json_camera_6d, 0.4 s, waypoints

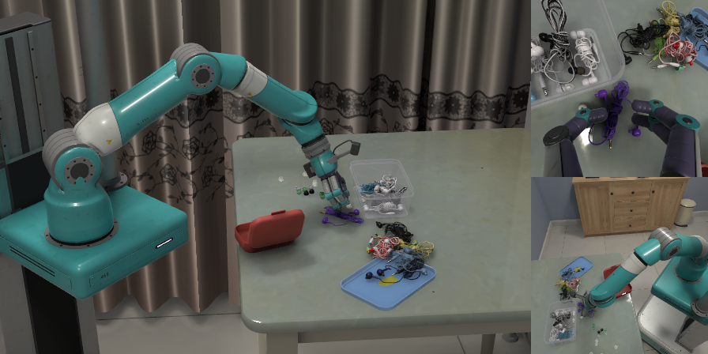R 174 58 1924, 47 88 13, -23 26 -94, 27, tips 0 -21 108, 10 20 109, -10 20 109. Camera 1728, -1 -89 -46
{"arm": {"position": [0.174, 0.058, 1.924], "rotation": [0.855, -0.409, -0.317, -0.226, 0.256, -0.940], "gripper": 0.027, "thumb": [0.000, -0.021, 0.108], "index": [0.010, 0.020, 0.109], "middle": [-0.010, 0.020, 0.109]}}

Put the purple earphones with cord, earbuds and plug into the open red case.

{"arm": {"position": [0.178, 0.087, 1.937], "rotation": [0.852, -0.414, -0.320, -0.227, 0.259, -0.939], "gripper": 0.027, "thumb": [0.000, -0.021, 0.108], "index": [0.010, 0.020, 0.109], "middle": [-0.010, 0.020, 0.109]}}
